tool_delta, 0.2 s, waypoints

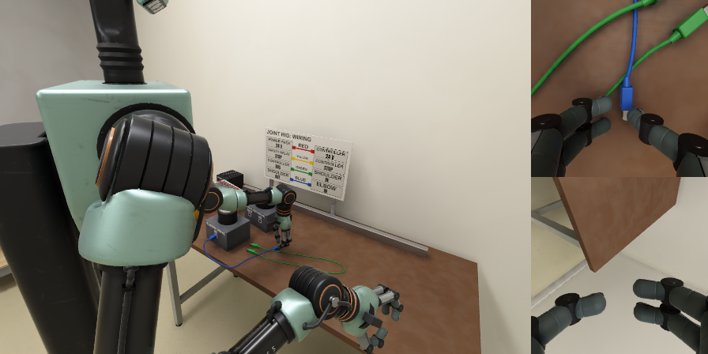R 272 482 380, 76 61 23, 45 -75 49, 23, tips 0 -20 129, 12 19 131, -12 20 131. L 81 675 913, -3 100 4, -48 -5 88, 14, tips 0 16 146, 12 -15 147, -12 -16 147. Base. Camera 717, 1 38 93, 100 -2 0

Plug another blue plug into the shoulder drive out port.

R500500500500500500501t500500500i500500500m500500500 L506494504482500496494t500497499i500501499m500502499 B500500500
